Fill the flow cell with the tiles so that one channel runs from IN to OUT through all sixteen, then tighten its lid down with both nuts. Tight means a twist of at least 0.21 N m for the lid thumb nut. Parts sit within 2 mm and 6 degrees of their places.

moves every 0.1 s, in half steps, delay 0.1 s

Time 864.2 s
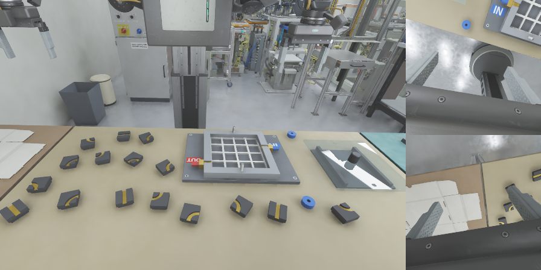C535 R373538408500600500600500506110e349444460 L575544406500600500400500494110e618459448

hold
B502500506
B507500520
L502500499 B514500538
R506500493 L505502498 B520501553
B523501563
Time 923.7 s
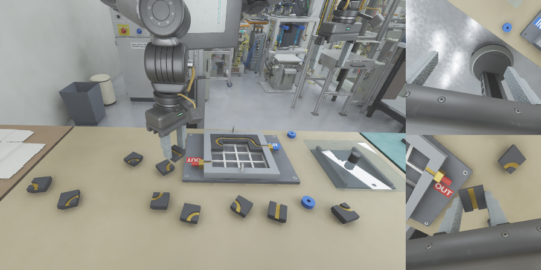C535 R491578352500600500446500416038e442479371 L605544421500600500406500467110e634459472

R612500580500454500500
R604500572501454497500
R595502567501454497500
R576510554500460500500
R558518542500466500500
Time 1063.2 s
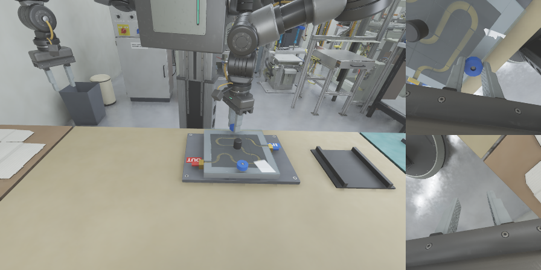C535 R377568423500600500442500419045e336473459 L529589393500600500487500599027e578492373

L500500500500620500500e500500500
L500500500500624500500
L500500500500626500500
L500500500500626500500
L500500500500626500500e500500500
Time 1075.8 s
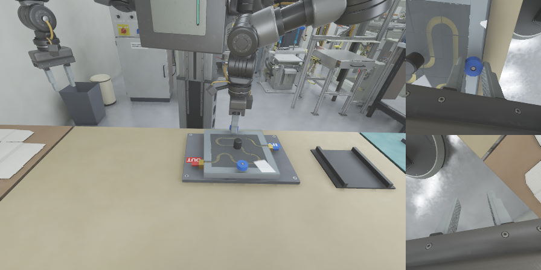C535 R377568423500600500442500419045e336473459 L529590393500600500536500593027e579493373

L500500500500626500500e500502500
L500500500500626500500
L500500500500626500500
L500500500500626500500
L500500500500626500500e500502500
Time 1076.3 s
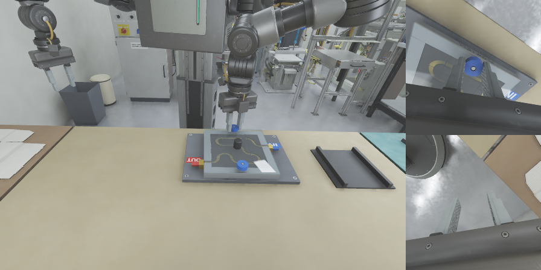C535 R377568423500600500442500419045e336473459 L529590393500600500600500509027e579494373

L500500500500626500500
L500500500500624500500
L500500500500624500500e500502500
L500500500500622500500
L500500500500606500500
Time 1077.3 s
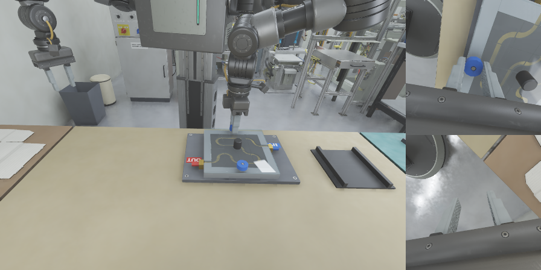C535 R377568423500600500442500419045e336473459 L529590393500600500498500400027e580495373

L500500500500540500500
L500500500500540500500
L500500500500540500500
L500500500500538500500
L500500500500530500500
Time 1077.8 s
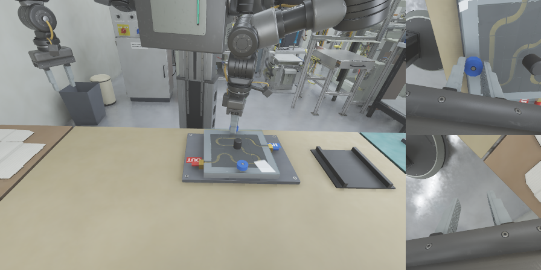C535 R377568423500600500442500419045e336473459 L529590393500600500465500406027e580496374

L500500500500522500500
L500500500500492500500
hold
hold
hold
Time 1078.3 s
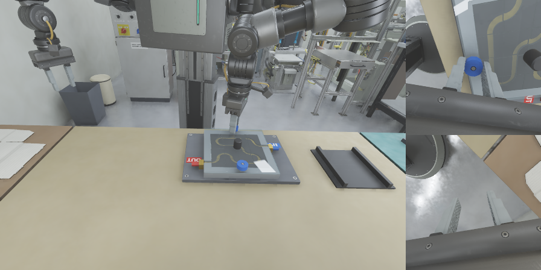C535 R377568423500600500442500419045e336473459 L529590393500600500463500407027e580496374

hold
L500500500500496500517
hold
L500500500500498500500
hold
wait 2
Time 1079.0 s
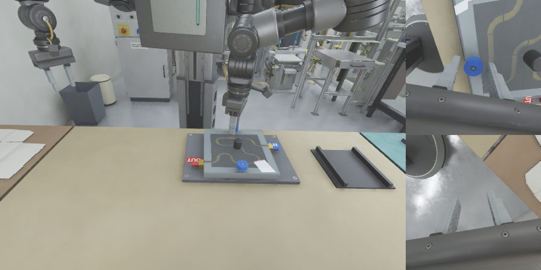C535 R377568423500600500442500419045e336473459 L529590393500600500464500407044e580496374

L500494500
L500486500
L500470500
L500450500e502454504
L504430498e504418509
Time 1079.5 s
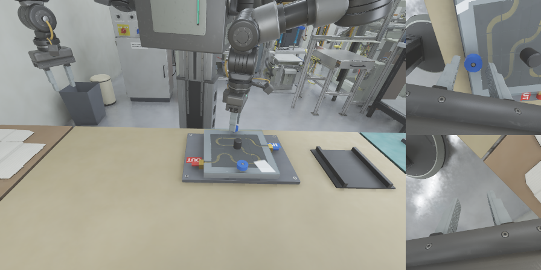C535 R377568422500600500442500419045e336473459 L529584393500600500465500406044e581491374

L508412494e515404520
L525408482e547416536
L547420468e575442552
L569444454
L583472444
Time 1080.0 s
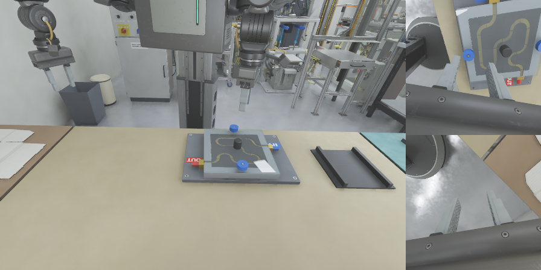C535 R377568423500600500442500419045e336473459 L538564387500600500464500407044e594473384

L584492443e576510554
L572500451e554502544
L551500462e535500530
L533500475e521502519
L519500487
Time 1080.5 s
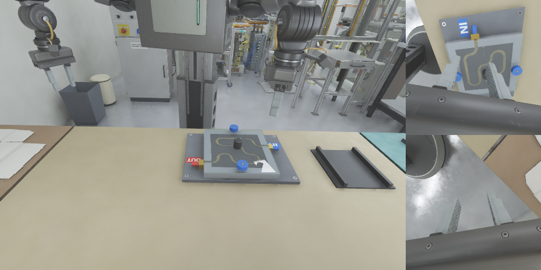C535 R377568423500600500442500419045e336473459 L554563376500600501465500407044e608475395

L508500494
hold
hold
hold
hold
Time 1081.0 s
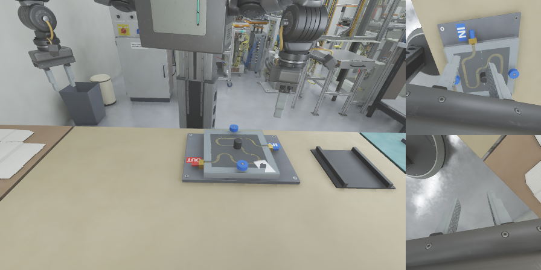C535 R377568423500600500442500419045e336473459 L555563375500600500465500406044e609475395

hold
hold
hold
hold
hold
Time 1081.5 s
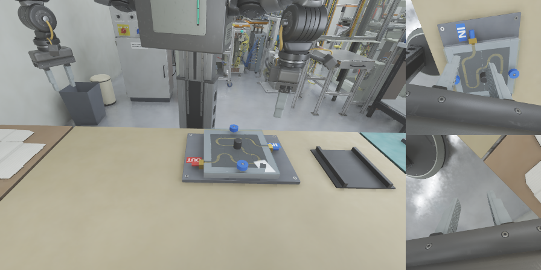C535 R377568423500600500442500419045e336473459 L555563375500600500465500406044e609475395

hold
hold
hold
hold
hold
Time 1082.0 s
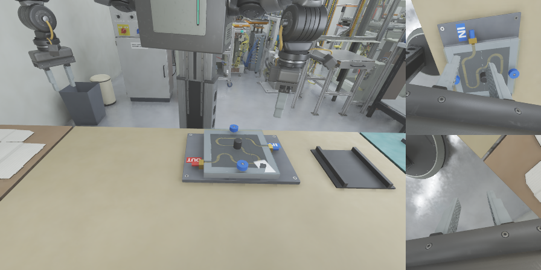C535 R377568423500600500442500419045e336473459 L555563375500600500465500406044e609475395

done
